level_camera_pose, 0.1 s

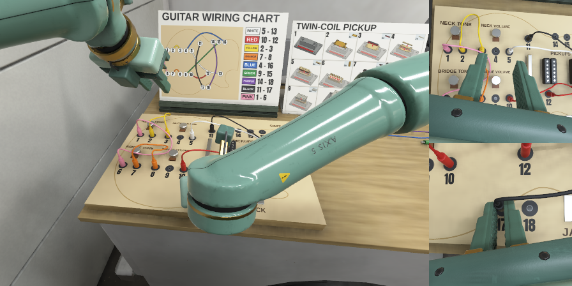R -3 357 266, -6 79 60, 99 -1 11, 10. L -121 195 407, 17 79 59, 96 0 -27, 32. Base. Head 0 41. Camera 412, 0 66 75, 100 0 0
R499589316494579560599499511010 L470549352517579559596500473032 B500500500 E500500

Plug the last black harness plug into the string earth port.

R499590317494579560599499511000
